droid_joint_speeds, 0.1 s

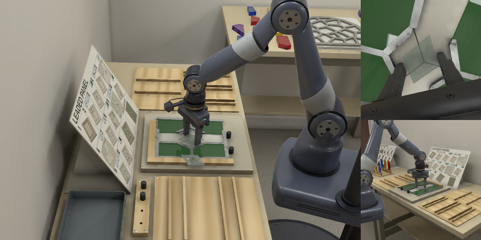R joints -9 32 98 0 50 -43, 460 65 12, 0 0 -100, 79 -61 0, 53. Torso joints 455. Base. Camera 162 1225 966, 23 -77 -60, -95 -31 4

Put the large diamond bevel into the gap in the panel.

[-0.02, -0.11, -0.05, 0.00, 0.17, -0.07, 0.51, 0.001, 0.000, 0.000, 0.00]
